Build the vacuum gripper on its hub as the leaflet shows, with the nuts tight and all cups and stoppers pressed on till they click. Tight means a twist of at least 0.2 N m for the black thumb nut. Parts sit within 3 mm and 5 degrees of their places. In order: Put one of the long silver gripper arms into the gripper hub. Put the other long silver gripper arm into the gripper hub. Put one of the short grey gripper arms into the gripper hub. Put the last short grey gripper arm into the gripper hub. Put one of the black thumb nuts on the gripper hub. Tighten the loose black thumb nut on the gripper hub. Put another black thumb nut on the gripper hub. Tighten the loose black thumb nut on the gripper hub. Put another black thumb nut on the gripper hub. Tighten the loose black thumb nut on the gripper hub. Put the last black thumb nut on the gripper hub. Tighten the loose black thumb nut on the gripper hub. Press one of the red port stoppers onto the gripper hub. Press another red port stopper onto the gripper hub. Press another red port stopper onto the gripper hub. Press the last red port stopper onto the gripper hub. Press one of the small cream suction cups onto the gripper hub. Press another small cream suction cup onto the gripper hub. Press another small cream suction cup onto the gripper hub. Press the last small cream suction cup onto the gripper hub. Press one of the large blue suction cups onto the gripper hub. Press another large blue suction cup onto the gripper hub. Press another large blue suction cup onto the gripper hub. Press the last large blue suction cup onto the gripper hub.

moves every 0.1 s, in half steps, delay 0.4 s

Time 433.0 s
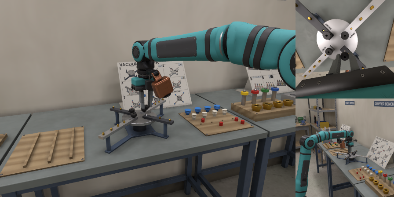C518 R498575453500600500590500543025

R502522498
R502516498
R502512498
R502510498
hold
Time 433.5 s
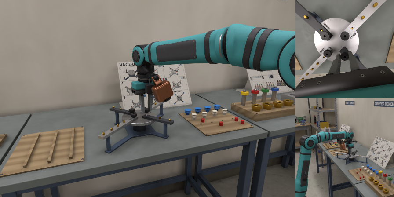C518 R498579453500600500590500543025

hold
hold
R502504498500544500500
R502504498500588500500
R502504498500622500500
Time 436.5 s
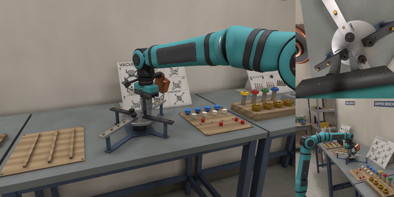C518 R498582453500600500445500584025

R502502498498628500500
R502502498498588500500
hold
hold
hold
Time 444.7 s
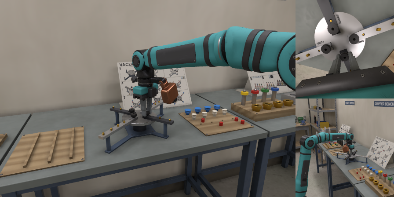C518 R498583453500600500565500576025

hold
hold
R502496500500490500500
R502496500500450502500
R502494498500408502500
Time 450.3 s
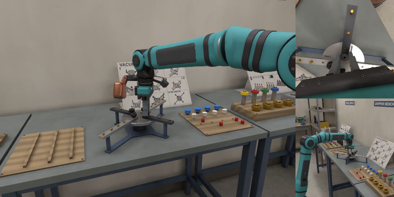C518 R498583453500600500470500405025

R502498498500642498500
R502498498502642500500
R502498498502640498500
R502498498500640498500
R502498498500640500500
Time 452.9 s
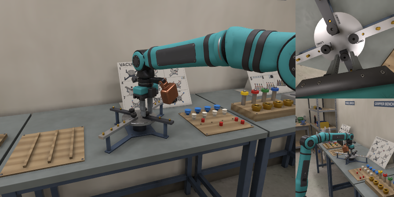C518 R499583453500600500566500575033

R502496498500362500500
R502496500500360500500
R502498500500360500500
R502498498500360500500
R502498498500358502500
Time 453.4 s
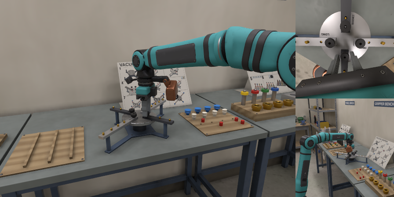C518 R498583453500600500532500595033

R502496498500358502500
R502496498500358502500
R502496498500360500500
R502498498500360500500
R502498500500360500500
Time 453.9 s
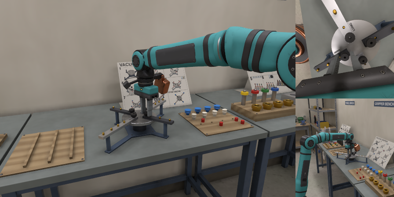C518 R498583453500600500430501572033

R502498500500360502500
R502496500500360502500
R502496498500360502500
R502496498500358502500
R502498498500358500500
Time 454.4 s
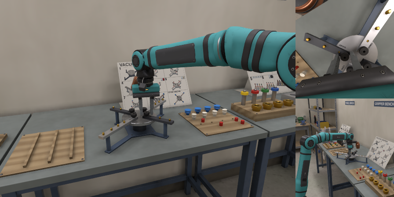C518 R498583453501600500402501479033

R502498498500358500500
R502498498500360500500
R502498500498360500500
R504498500498360500500
R502498500498360500500
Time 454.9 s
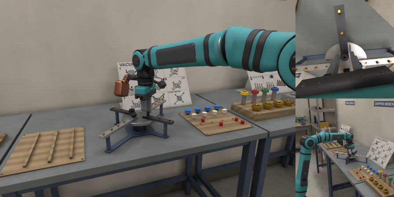C518 R498583453500600500465500406033

R502496498500360500500
R502496498500358500500
R502496498500358500500
R502498498500372500500
R502498500500412500500
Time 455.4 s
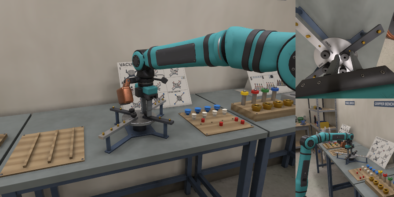C518 R498583453500600500552500415033

hold
hold
hold
hold
R502496498500500500479
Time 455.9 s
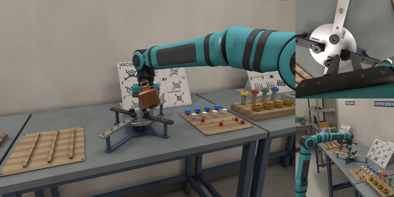C518 R498583453500600500600500500033

hold
hold
R502498498
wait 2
R502498498500502500500
R502498498500532500500
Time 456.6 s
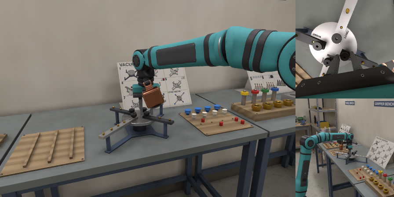C518 R498583453500600500600500508033

R502498498500576500500
R502498498500614500500
R502498498500632500500
R502498498500638500500
R502498498500640500500
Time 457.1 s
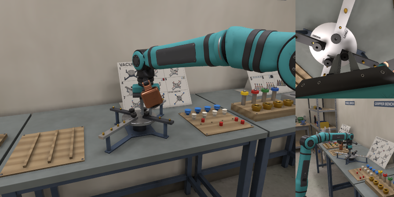C518 R498583453500600500600500499023

R502498498500640500500
R502498498500642500500
R502498498500642500500
R502498498500642500500
R502498498500640500500
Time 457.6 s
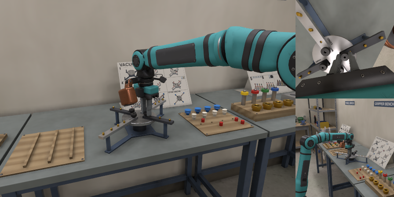C518 R498583453500600500558500419023

R502498498502640500500
R502498498502640500500
R502498498502640500500
R502498498500642500500
R502498498500642500500
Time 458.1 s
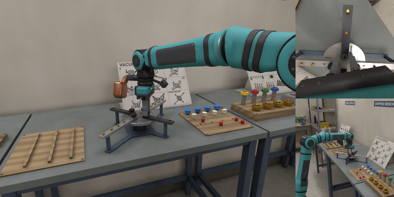C518 R498583453500600500462500407023

R502498498500642500500
R502498498500640500500
R502498498500640500500
R502498498500640498500
R502498498500640498500
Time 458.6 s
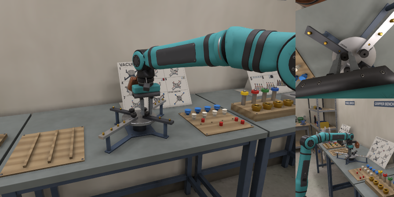C518 R498583453500600500402500483023

R502498498500642500500
R502498498500642500500
R502498498500642500500
R502498498500640500500
R502498498500640500500
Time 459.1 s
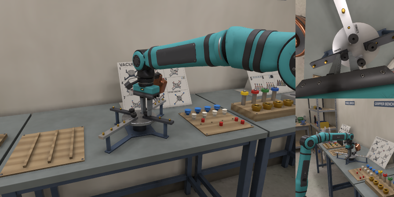C518 R498583453500600500432500574023

R502498498498640500500
R502498498498620500500
R502498498500578500500
R502498498500538500500
hold
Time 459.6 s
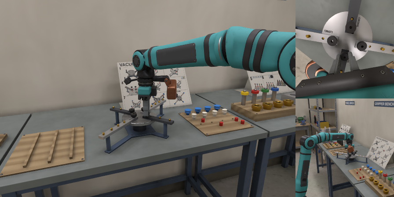C518 R498583453500600501526500596023

hold
hold
R502498498500500500514
R502498498500500500510
hold
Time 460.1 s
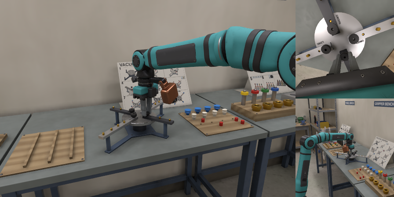C518 R498583453500600500565500576023

hold
R502496498500496500500
R502496498500460500500
R502496498500414500500
R502496500500378500500
R502496500500360500500
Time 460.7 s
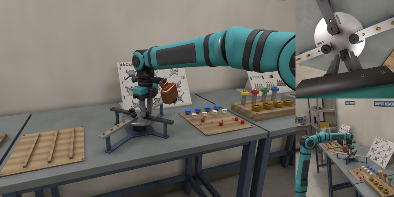C518 R498583453500600500565500576033

R502496500500356500500
R502496498500354500500
R502498498500354500500
R502498498500354500500
R502498498500356500500
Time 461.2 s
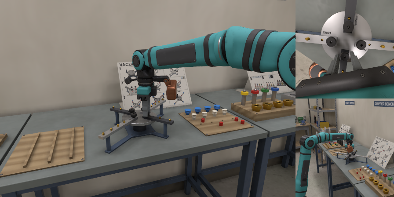C518 R498583453500600500524500597033

R502496498500356500500
R502496498500356502500
R502498498500354502500
R502498498500354502500
R502498498500354500500
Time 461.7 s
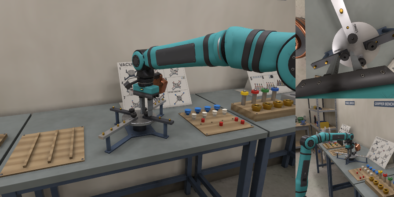C518 R498583453500600500421500562033

R502496498500354500500
R502496500500356500500
R504496500500356502500
R504498500500356502500
R504498498500362502500
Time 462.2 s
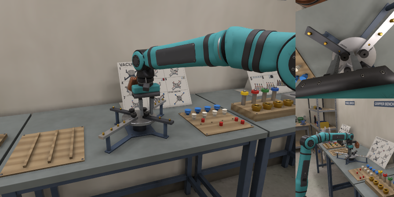C518 R498583453500600500404500473033

R502498498500400500500
R502498498500444500500
hold
hold
hold
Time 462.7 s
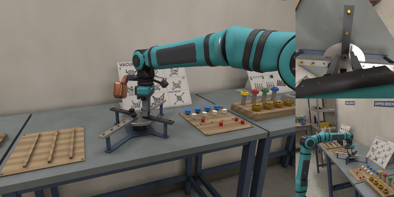C518 R499583453500600500483500401033

hold
R502496500500502500479
hold
hold
hold
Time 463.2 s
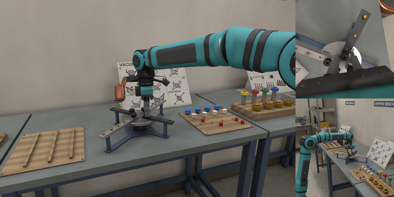C518 R499583453500600500508500400033

R502496498500524500500
R502496498500568500500
R502496498500608500500
R502496498500632500500
R502496498500642500500
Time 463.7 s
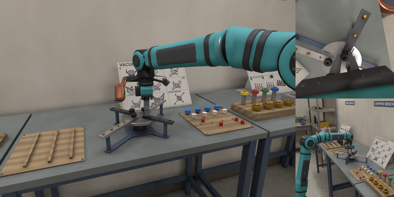C518 R499583453500600500506500400023

R502496498500644500500
R502498498500644500500
R502498498500644500500
R502498498500644500500
R502496500500644500500
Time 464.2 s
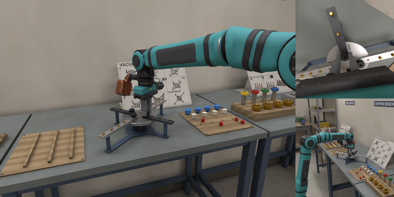C518 R499583453500600500441500419023

R502496500500646500500
R502496500500646500500
R502498500500646500500
R502498498500644500500
R504498498500644500500
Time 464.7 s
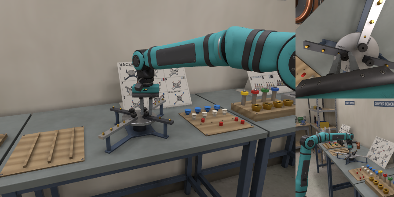C518 R498583453500600500402500519023

R504496498500644500500
R504496498500644500500
R504496498500644498500
R504498498500620498500
R504498498500578500500
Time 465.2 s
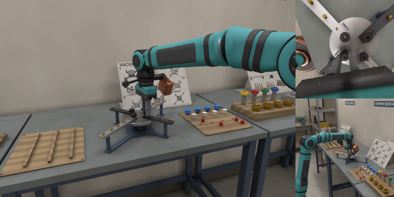C518 R498583453500600500457500590023

hold
hold
hold
hold
R502498498500504500515
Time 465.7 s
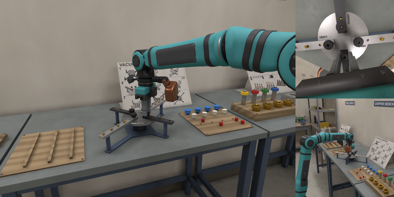C518 R498583453500600500545500589023

R502498498500502500513
hold
hold
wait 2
R502494498
R502482498
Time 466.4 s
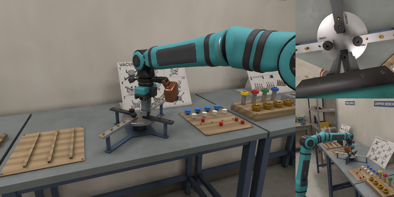C518 R498583453500600500548500588023

R504466500
R516444503500502500500
R532430508500504500500
R567428516500508500500
R601436526500508500490
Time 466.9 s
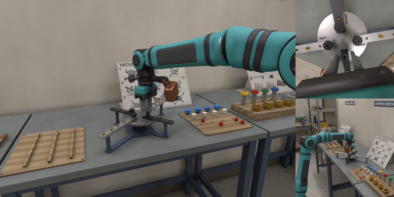C518 R498582453500600500548500588036

R628452534500510500500
R640466537500510500500
R646480539500510500500
R648490540500510500500
R648502540500510498500
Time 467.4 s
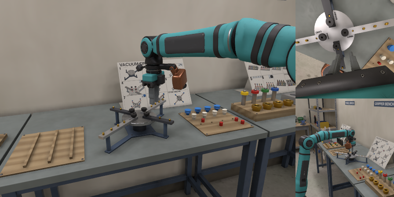C518 R507571455500600500551500586027

R648514540500510498500
R644532539500508498500
R636550535500510498500
R616576530500510498500
R593594524500510498500
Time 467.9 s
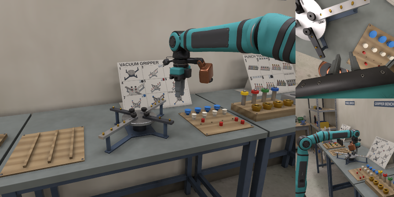C518 R539567465499600500557501582026

R563600516500508498500
R540594509502508498500
R520574503
R508554499
R502530498500502500500
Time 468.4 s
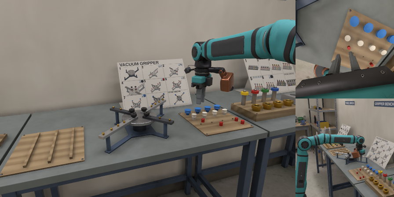C518 R563580472499600499563501578026

hold
R500504498
hold
hold
hold
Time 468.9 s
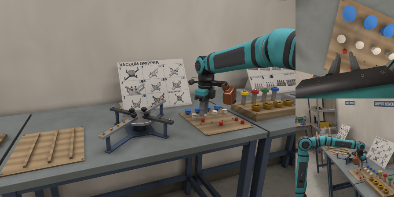C518 R566593473500600500565500576026

hold
hold
R498496498
hold
R498498498
R498498498
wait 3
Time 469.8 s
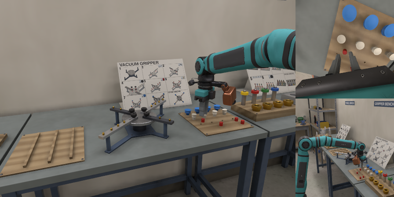C518 R566594473500600500565500576026

R500512498
R502526498
R502534498
R502532498
R500524498
R500516498
hold
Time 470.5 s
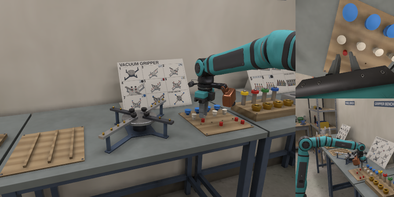C518 R566596473500600500565500576026

R500504498
R500500498
R500498498500500498474
hold
hold
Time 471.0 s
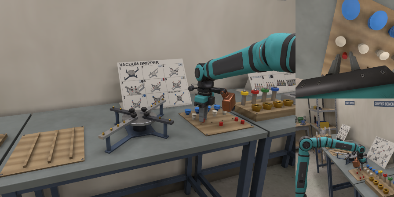C518 R566601473500600500565500576026

hold
R500492498
R500482498
R500466498
R500452498
R500452498
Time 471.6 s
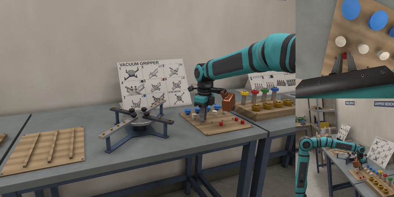C518 R566601473501600500565500576015

R500466498
hold
hold
hold
hold
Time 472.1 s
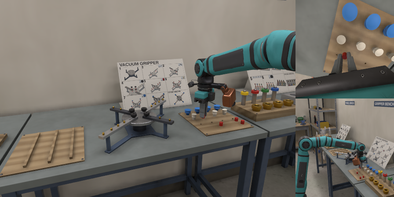C518 R566596473501600500565500576015

R492486499
R484474501
R462462504500496500500
R439456506500494500500
R411452510500492502500
R387452513500492502500
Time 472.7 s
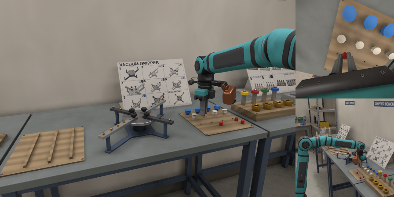C518 R566593473501600500565500576015

R371454514500492502500
R363458515500492502500
R361462515500490502500
R361464517502490502500
R363466515502492502500
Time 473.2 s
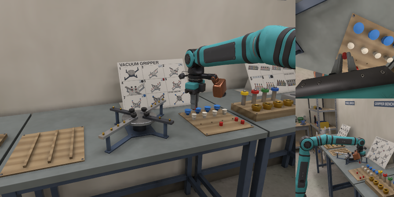C518 R553584475501600500563500578015

R367468515500492502500
R383472513500492502500
R401480512500492500500
R431492506
R458502503500496502500
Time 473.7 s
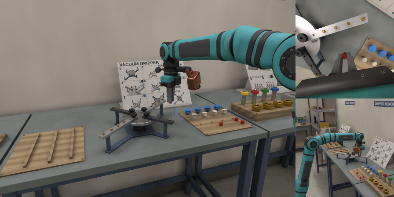C518 R527577478500600500558500581015

R482506501500498502500
hold
hold
hold
hold
